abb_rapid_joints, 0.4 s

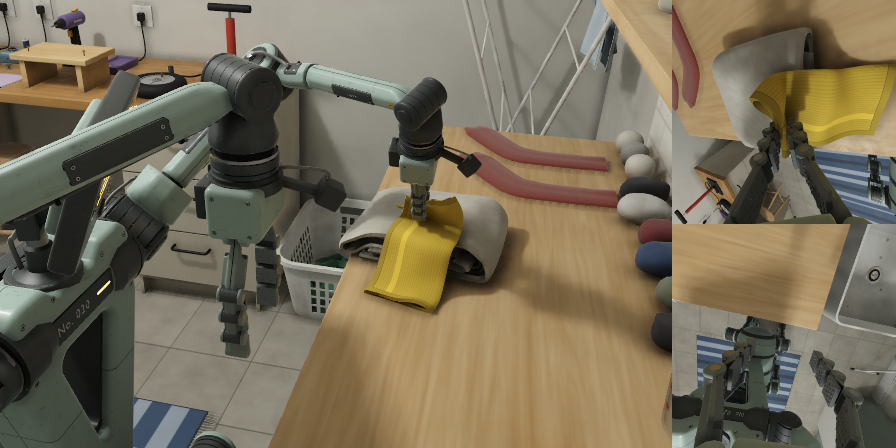R joints 158 31 -119 91 -35 103 -128, 420 -131 213, 1 0 -100, 0 -100 0, 80. L joints 144 39 -129 88 -75 108 29, 541 358 121, 1 47 -88, -3 -88 -47, 10. Torso joints 226. Camera 628 -669 629, -20 86 -47, 97 23 2
T_ROB_R: MoveAbsJ [157.6,30.9,-118.5,91.0,-35.5,102.6,-128.5], vmax, fine, tool0;
T_ROB_R: g_MoveTo 80.0;
T_ROB_L: MoveAbsJ [144.4,39.3,-129.2,87.5,-75.3,108.0,28.6], vmax, fine, tool0;
T_ROB_L: g_MoveTo 10.1;
Set_torso [225.9];

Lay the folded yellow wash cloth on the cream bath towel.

T_ROB_R: MoveAbsJ [157.5,30.8,-118.5,91.0,-35.5,102.6,-128.5], vmax, fine, tool0;
T_ROB_L: MoveAbsJ [145.0,41.8,-133.4,89.7,-84.7,108.3,25.3], vmax, fine, tool0;
T_ROB_L: g_MoveTo 5.9;
